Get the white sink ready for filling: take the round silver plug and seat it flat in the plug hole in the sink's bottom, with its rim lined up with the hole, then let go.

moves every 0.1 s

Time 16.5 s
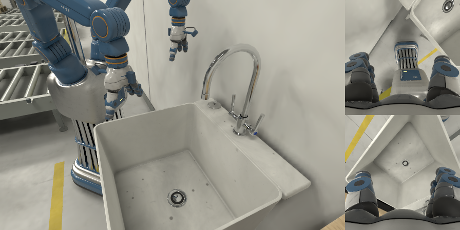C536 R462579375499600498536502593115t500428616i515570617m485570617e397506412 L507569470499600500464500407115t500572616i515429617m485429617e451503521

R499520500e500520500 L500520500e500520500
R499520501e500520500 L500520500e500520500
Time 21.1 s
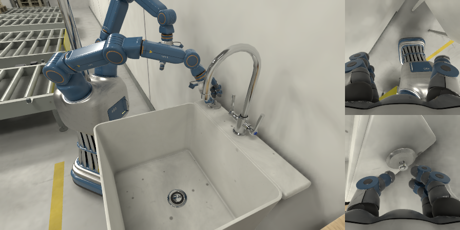C536 R551614442554584495546475585026t500475616i515524617m485524617e444559446 L494591499499600500464500407115t500572616i515429617m485429617e437513545

R502502500498498500500
R503503500497497500500
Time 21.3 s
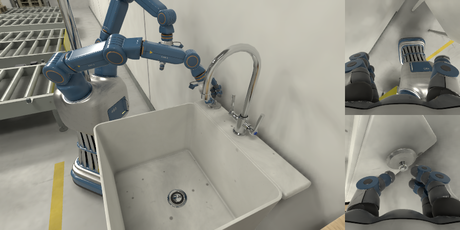C536 R551614442554584495545476586026t500475616i515524617m485524617e444560446 L494591499499600500464500407115t500572616i515429617m485429617e437513545

R504503501498496500500
R503504501498496500500
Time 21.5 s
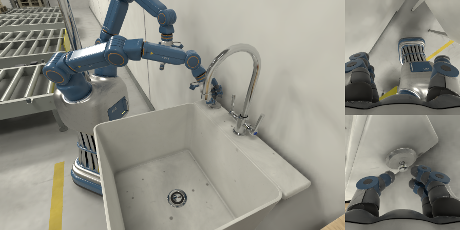C536 R552615442555584495543478588026t500475616i515524617m485524617e445562446 L494591499499600500464500407115t500572616i515429617m485429617e437513545

R503504501497496500500
R503503501498497500500
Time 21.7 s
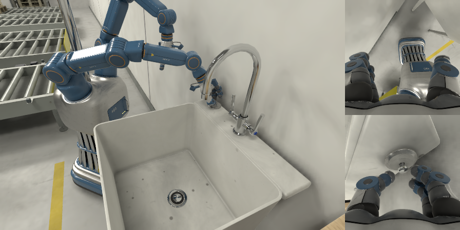C536 R553616443555584495539480590026t500475616i515524617m485524617e446564447 L494591499499600500464500407115t500572616i515429617m485429617e437513545

R501504501
R500505500
